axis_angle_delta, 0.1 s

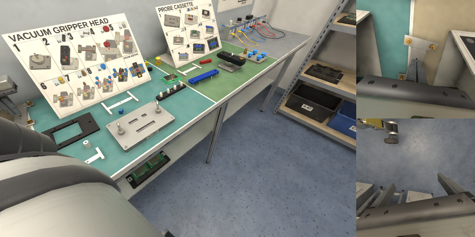R 350 -370 206, 0 0 -100, 97 24 0, 110. L 83 774 43, 0 0 -100, -95 32 0, 2. Base. Head 36 46. Camera 105 48 430, 56 41 -72, 59 -80 0

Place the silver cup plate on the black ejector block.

right position: 0.0 0.0 0.0
left position: -0.2 -0.4 -0.2; rotation: -0.03 0.03 -1.00 0.5; gripper: 4.2
base: 0.0 0.0 0.0
head: -0.1 0.0
